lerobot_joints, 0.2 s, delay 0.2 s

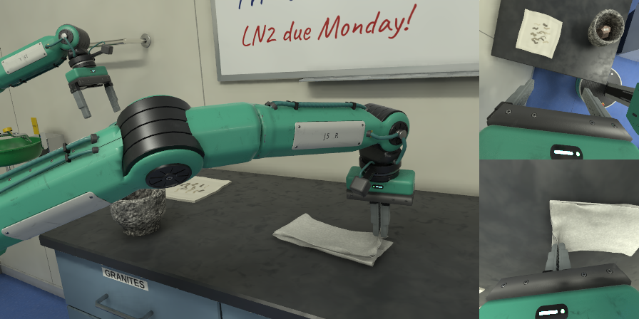R joints -47 124 13 43 140 -74 -36, 599 -783 888, 19 2 -98, -7 100 1, 2. L joints 118 15 -86 69 -60 93 -25, 620 -18 1106, 2 -31 -95, -100 -8 0, 100. Torso joints 427. Camera -113 -935 1228, 81 52 -26, 52 -85 -8
{"right_j1.pos": -46.8, "right_j2.pos": 123.7, "right_j3.pos": 13.3, "right_j4.pos": 43.4, "right_j5.pos": 140.2, "right_j6.pos": -74.0, "right_j7.pos": -36.4, "right_grip.pos": 2, "left_j1.pos": 118.1, "left_j2.pos": 15.0, "left_j3.pos": -85.7, "left_j4.pos": 68.7, "left_j5.pos": -59.7, "left_j6.pos": 93.4, "left_j7.pos": -25.0, "left_grip.pos": 91, "t1.pos": 427.2}

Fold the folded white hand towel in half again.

{"right_j1.pos": -49.0, "right_j2.pos": 123.6, "right_j3.pos": 14.3, "right_j4.pos": 42.0, "right_j5.pos": 140.8, "right_j6.pos": -73.5, "right_j7.pos": -37.3, "right_grip.pos": 0, "left_j1.pos": 118.1, "left_j2.pos": 15.1, "left_j3.pos": -85.7, "left_j4.pos": 68.7, "left_j5.pos": -59.7, "left_j6.pos": 93.4, "left_j7.pos": -24.9, "left_grip.pos": 91, "t1.pos": 427.2}
